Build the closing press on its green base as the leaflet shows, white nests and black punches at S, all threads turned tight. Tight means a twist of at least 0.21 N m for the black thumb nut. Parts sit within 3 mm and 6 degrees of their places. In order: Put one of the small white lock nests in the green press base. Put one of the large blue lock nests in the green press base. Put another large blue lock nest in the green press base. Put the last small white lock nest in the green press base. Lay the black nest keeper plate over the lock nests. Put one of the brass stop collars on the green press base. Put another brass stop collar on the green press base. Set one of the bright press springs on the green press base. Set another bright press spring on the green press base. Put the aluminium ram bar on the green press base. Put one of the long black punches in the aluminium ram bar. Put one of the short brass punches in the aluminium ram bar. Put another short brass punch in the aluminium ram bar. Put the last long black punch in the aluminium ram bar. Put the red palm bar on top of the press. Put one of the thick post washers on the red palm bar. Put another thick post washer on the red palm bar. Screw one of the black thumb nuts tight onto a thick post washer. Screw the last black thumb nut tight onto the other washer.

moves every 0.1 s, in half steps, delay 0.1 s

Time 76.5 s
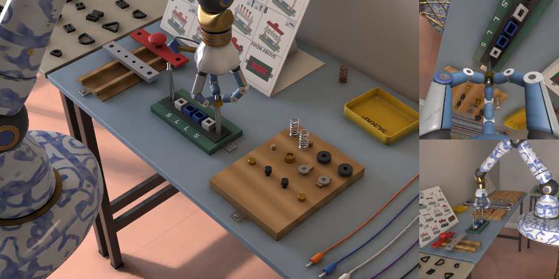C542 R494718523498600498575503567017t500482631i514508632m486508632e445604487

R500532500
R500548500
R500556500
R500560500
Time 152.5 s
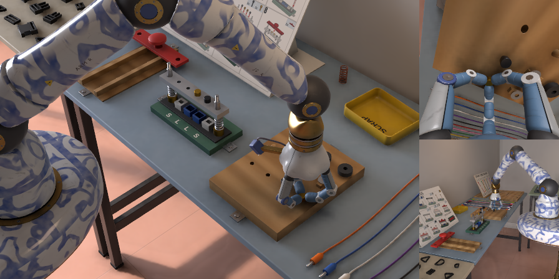C542 R534740472500600500575500566010t500487631i511506632m489506631e473623467

R500464500i491494493
R496448504
R491440510t500506497i492495494m508496495
R474442531
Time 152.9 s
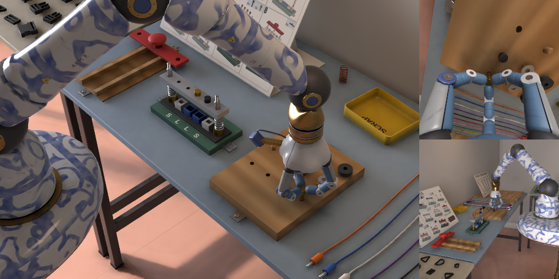C542 R534732473501600500575500566010t500487631i511506632m489506631e469617467

R459450552
R446456569t500506496
R440460575
R436462577
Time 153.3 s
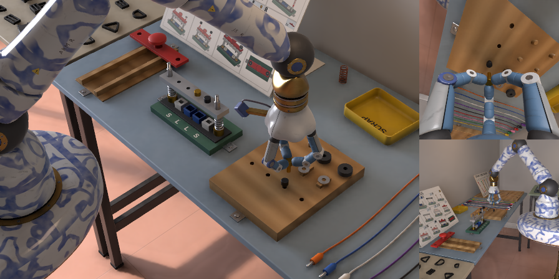C542 R526722482501600500575500566009t500487632i511506632m489506631e461611471

R436464579502500502500
R438462579
R438462579
R436462579
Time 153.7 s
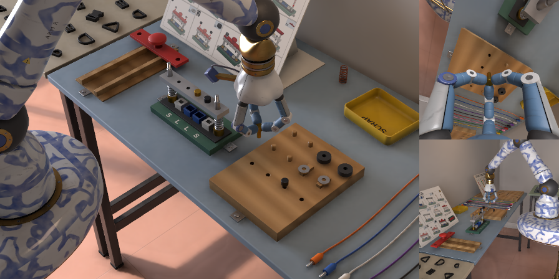C542 R511713501501600500575499566009t500487632i511506632m489506631e448602477

R436464579
R436470579
R436478581
R435490583
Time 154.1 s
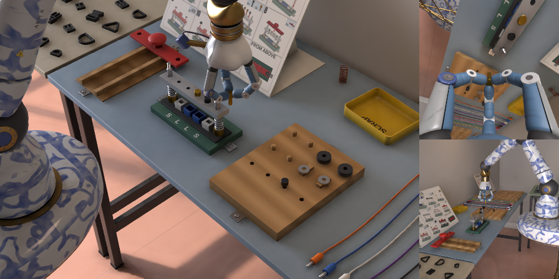C542 R498706517501600500575499566009t500487632i511506632m489506631e439598481

R433502583
R436516581
R440524577
R455534558
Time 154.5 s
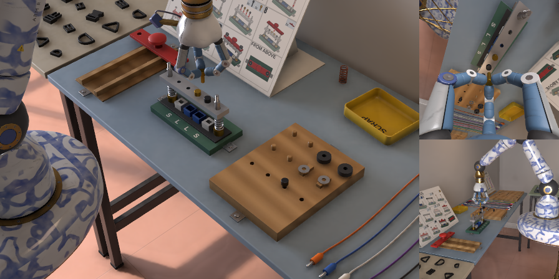C542 R485707532500600500575500566009t500487632i511506632m489506631e436599486

R470540536
R485534517
R496522506
R500510500
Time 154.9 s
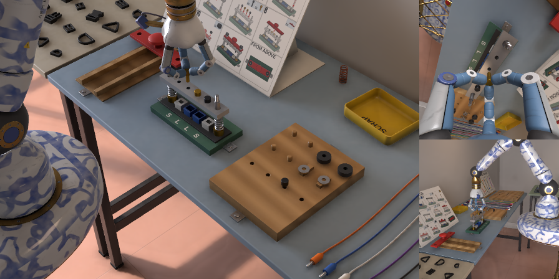C542 R478715541500600500575500566009t500487632i511506632m489506631e437602492

hold
hold
hold
Rt500505497i493495495m507496495
hold
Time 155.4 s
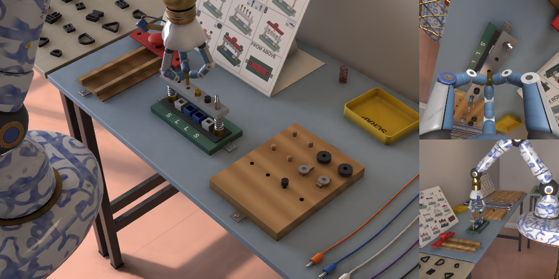C542 R478716541500600500575500566010t500487632i511506632m489506631e437602492

R500500500
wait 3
R500502500
R500504500
R500508500498500498500
R500508500
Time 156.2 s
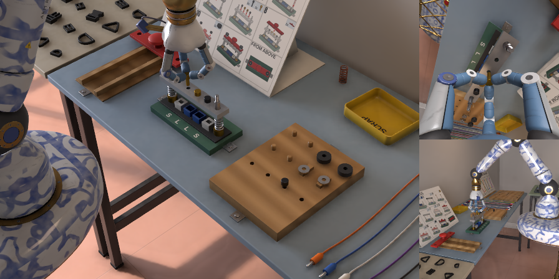C542 R478717541501600500575500566010t500487632i511506632m489506631e437602493

R500508500
R500508498
R500508498
R500508500
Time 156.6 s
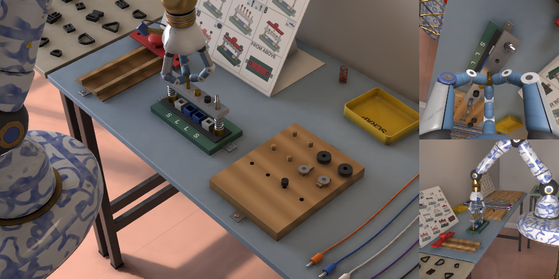C542 R478719541501600499575500566010t500487632i511506632m489506631e438603494

R500506500
hold
R500500500
hold
hold
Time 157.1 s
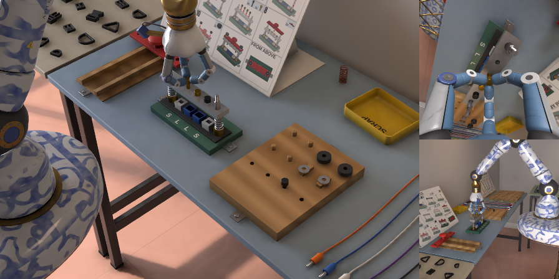C542 R478720541501600499575500566010t500487632i511506632m489506631e438603494

R500508500
R500516500
R500518500
R500514500
R500508500
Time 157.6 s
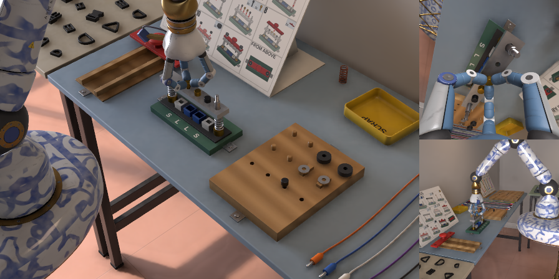C542 R478723541501600499575500566010t500487632i511506632m489506631e439605496

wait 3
Rt500503499i496497498m503498498
Rt500501500i499500500m501500500
Rt500499500i501500500m499500500
Rt500498499i501501499m499501499
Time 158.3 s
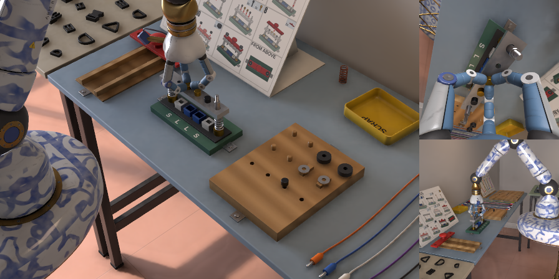C542 R478723541501600499575500566011t500487632i512507633m488507632e439605496

Rt500498499i502501499m498501499
Rt500497500i502501500m498502500
Rt500496500i504503500m496502500
Rt500496501m497502501
hold
